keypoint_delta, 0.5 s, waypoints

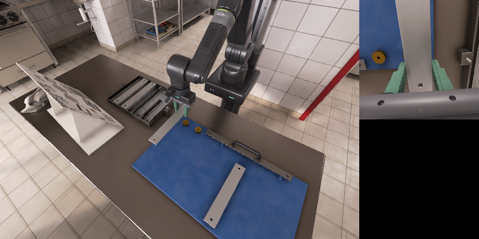R -3 541 485, 1 100 0, -81 1 59, 39. Base. Camera 1510, -2 78 63, 100 2 0

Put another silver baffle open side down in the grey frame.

R396499659490501506506500494 B500500500
